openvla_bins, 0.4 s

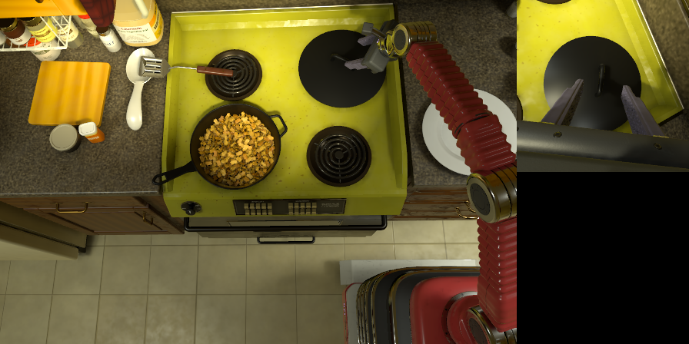R 281 -339 1351, -29 -11 95, 49 -87 5, 67. Camera 2237, -7 -29 -96

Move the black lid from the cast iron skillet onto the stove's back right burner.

133 126 94 128 128 128 147
